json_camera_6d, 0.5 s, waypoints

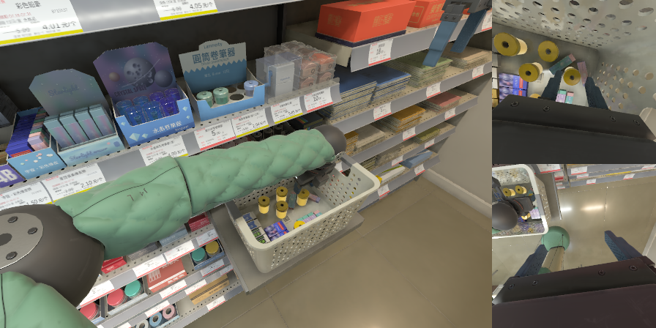R 398 -222 436, 5 73 68, 81 -42 39, 110. L 179 68 672, 0 54 84, 88 -39 25, 45. Camera 1533, -5 -73 -69
{"right": {"position": [0.398, -0.222, 0.436], "rotation": [-0.577, -0.538, 0.614, 0.815, -0.425, 0.394], "gripper": 0.110}, "left": {"position": [0.179, 0.068, 0.672], "rotation": [-0.469, -0.746, 0.474, 0.883, -0.395, 0.253], "gripper": 0.045}}

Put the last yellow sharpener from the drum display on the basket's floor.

{"right": {"position": [0.398, -0.222, 0.435], "rotation": [-0.578, -0.538, 0.614, 0.815, -0.425, 0.395], "gripper": 0.110}, "left": {"position": [0.162, -0.045, 0.540], "rotation": [-0.459, -0.736, 0.497, 0.888, -0.359, 0.288], "gripper": 0.046}}
